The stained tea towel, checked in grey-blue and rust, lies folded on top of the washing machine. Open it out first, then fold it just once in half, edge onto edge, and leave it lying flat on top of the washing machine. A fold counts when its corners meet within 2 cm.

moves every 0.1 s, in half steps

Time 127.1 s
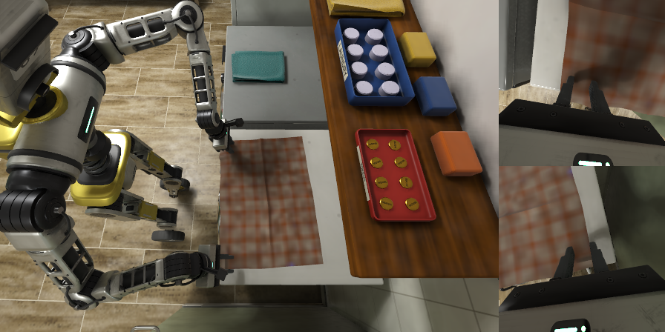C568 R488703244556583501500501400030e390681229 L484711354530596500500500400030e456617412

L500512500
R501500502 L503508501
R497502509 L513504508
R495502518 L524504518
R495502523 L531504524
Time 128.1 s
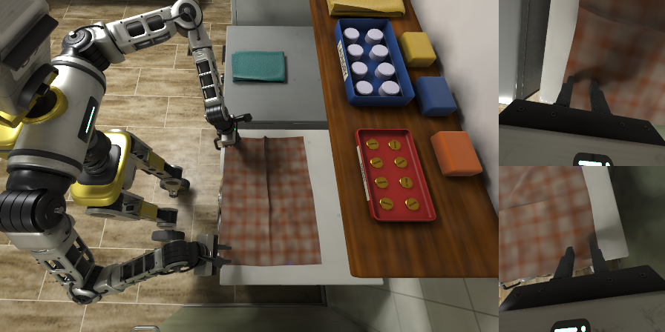C568 R485704252556583501500500400030e389683231 L491710359530596500500500400030e455617415

L487468506
R501500502 L476464512
L469474514
L472486511
L483496507
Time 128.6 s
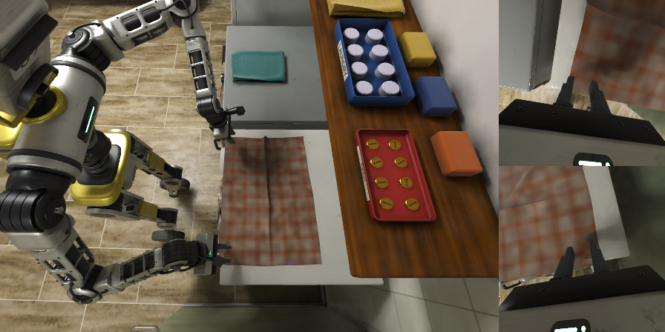C568 R485704252556583501500500400030e389683232 L485704361530595500500500400030e452613420

hold
hold
hold
Re500512519
Re499528544
Re500534561
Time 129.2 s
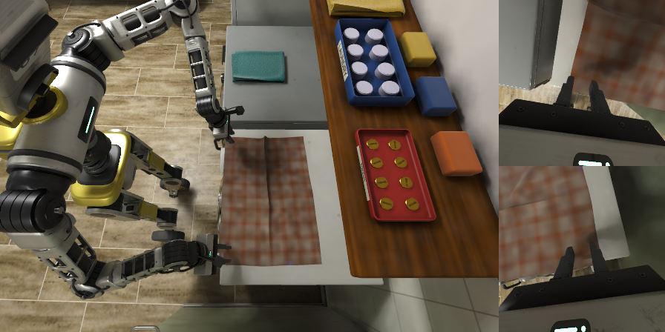C568 R485704252556583501500501400030e389685236 L485704362530596500500500400030e452613420

Re504532566
Re506528567
Re509524568
Re511520570
Re509512554
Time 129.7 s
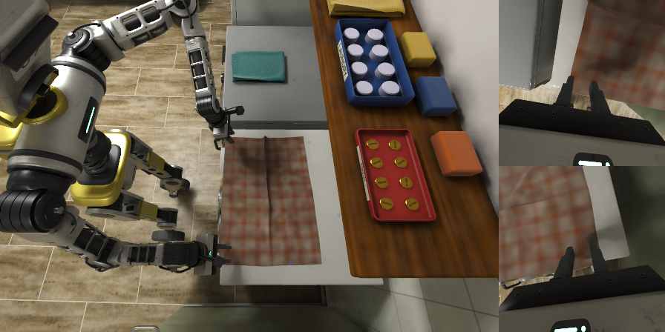C568 R485704252556583501501501400030e391693254 L485703362530596500500500400030e452613420

hold
R499500498
hold
hold
hold
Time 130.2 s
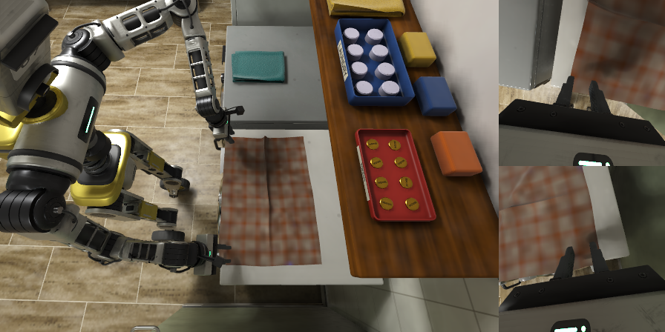C568 R485704252556583501500501400030e391693257 L485704362530596500500500400030e452613420

R492510496 L493512498
R485520492 L486522496
R487524492 L486528496
R492524494 L492526496
R495524497 L497524499e501526502
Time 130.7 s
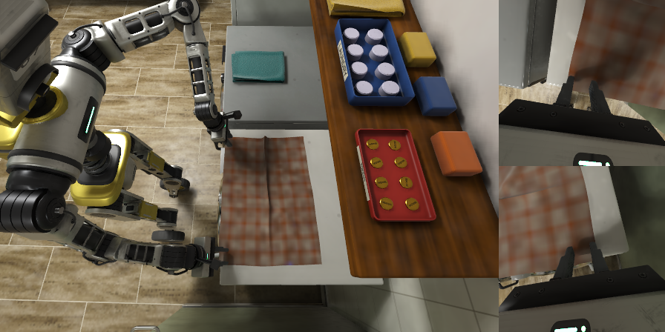C568 R483708250556583501500501400030e386693257 L482709361530596500500500400030e453616419

R498518501 L500518500e498528507
R501512502 L501512502
R502510499 L500508500
L500506500
R500506500501500502490 L500506500500500500490
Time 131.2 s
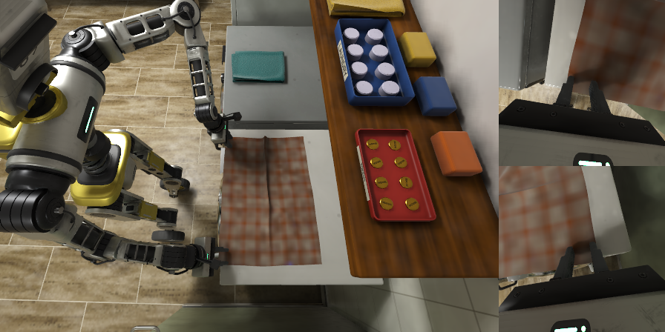C568 R483711250557582501500500400029e385693258 L482711361530595500500500400030e452620420

R501506502501500502490 L499506498500500500490
R499506503501500502490 L499506498501500502490
R499506504501500502490 L499506498501500502490
R499506504501500502495 L499506498500500500495
R499506504501500502495 L499506498500500500495
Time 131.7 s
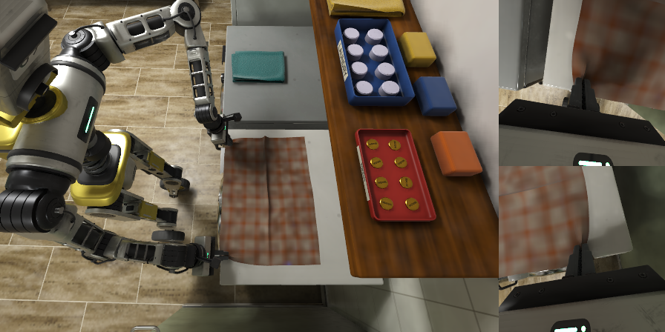C568 R482711251557582501500500400003e385693258 L482711360530595500500500400002e453620419

R501506502 L499504498
R501498502 L499498498
R500488500 L500488500
R502466499500500500500 L501466502
R499450498 L499450503
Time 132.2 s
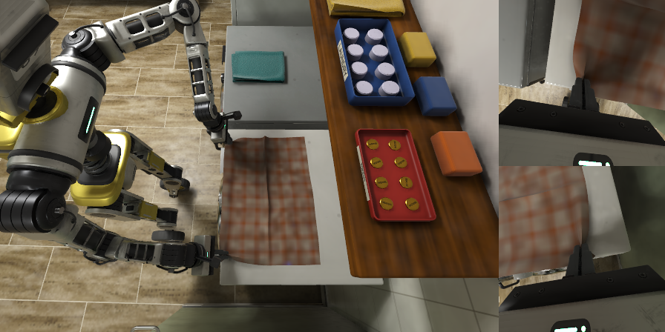C568 R483706251556583501500501400002e387693258 L482707360530595500500500400002e452618420

R499464498 L498464501
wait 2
R500500500
L500500500
hold
R502498499 L503498501
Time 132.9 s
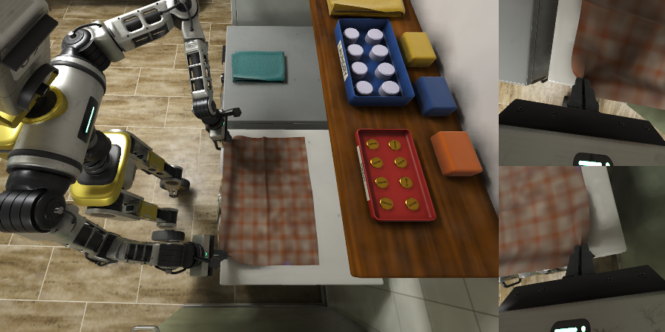C568 R483703251556583501500501400002e389693257 L482704360530595500500500400002e452616421

R513486500499500498500 L515484500
R529468499500500494500 L529466499499500498500
R546446498499500490500e554496500 L546446500
R558428498500500487500 L557428501501500496500
R563418499500500485500 L561416500500500494500
